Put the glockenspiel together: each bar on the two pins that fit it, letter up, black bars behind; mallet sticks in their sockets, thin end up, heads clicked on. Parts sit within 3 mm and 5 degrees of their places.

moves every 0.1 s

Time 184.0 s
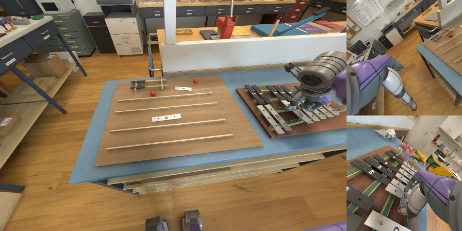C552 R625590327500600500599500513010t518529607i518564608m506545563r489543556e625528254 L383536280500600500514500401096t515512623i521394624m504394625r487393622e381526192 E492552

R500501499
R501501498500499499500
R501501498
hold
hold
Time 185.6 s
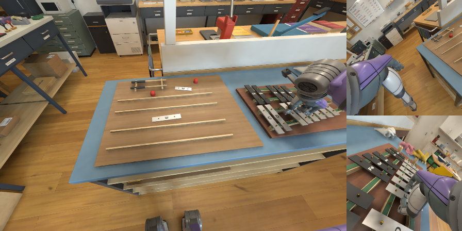C552 R626594326501600501599499514010t518529607i518564608m506545563r489543556e626529253 L383536280500600500514500401096t515512623i521394624m504394625r487393622e381526192 E492552

hold
Rt500503498i501496498
R500499500t499500500i500499500
R500498500t500499500i500501500
R500497500t500498500i500502500
R500494500t500497500i500503500
R500491500t500497500i500504500m500499505r500498504
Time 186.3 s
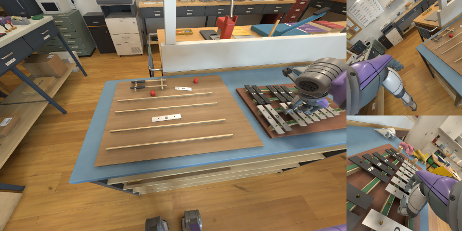C552 R626592326501600500599499514013t517527607i518566608m506545563r489543556e626529253 L383536280500600500514500401096t515512623i521394624m504394625r487393622e381526192 E492552

R500488500i499503500m500500506r500499505
R500486500m500500506r501499505
R500483500m500500505r501499505
R500484500m500499505r500499505
R500489500r500499504
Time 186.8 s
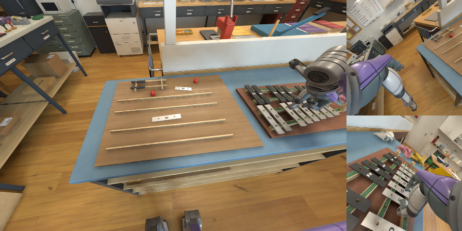C552 R626586326501600501599499514016t518525607i517569608m506544571r490541563e626528252 L383536280500600500514500401096t515512623i521394624m504394625r487393622e381526192 E492552

hold
Rm500500501
hold
hold
Rt500498504i499504505
Rt500488513i498515514
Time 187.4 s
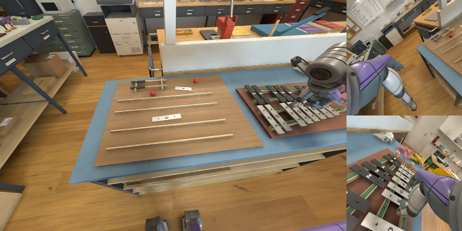C552 R626584326501600500599499514019t518524609i516572612m506544574r490540566e626528252 L383536280500600500514500401096t515512623i521394624m504394625r487393622e381526192 E492552

Rt500477517i498528515
Rt499473512i500530508
Rt500475503
Rt498486499
Rt498493499
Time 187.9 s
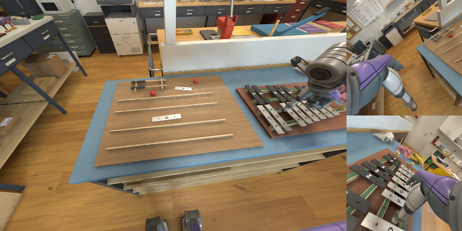C552 R626584326501600500599499514070t516489623i515605624m506544574r490540566e626528252 L383536280500600500514500401096t515512623i521394624m504394625r487393622e381526192 E492552

hold
hold
hold
hold
R491496501500496500500t500505501i500491501
R480493503500490500500t500511501i500486501
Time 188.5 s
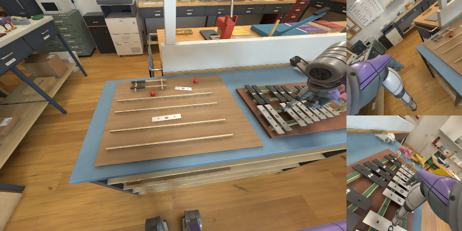C552 R623583326501600501599499517066t515490624i515599625m506544574r490540566e626528252 L383536280500600500514500401096t515512623i521394624m504394625r487393622e381526192 E492552

R466494506500479500500t500514501i500485501
R457498508500469500500i500487500
R449501509500463500500i500487500
R445502509500461500500i500488500
R444502510500461501500t500502498i500495500
